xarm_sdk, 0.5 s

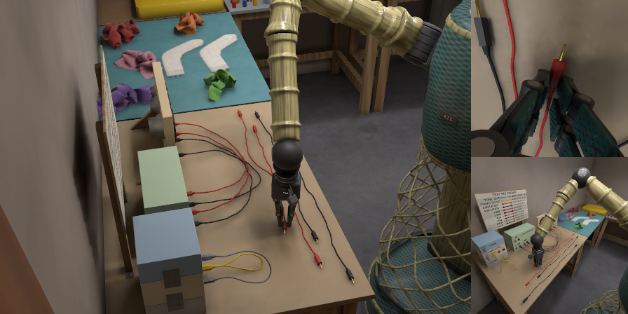R 707 -149 37, 0 -1 -100, 73 -68 0, 13. Base. Camera 1555 804 1193, -47 -66 -59, -80 60 -3
arm.set_servo_cartesian([707.3, -148.6, 37.3, 179.8, 0.3, 47.3])
arm.set_gripper_position(97)
base.move(0.0, 0.0, 0.0)

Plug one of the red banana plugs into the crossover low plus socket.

arm.set_servo_cartesian([763.8, -174.1, 81.9, 179.6, -0.5, 20.7])
arm.set_gripper_position(0)
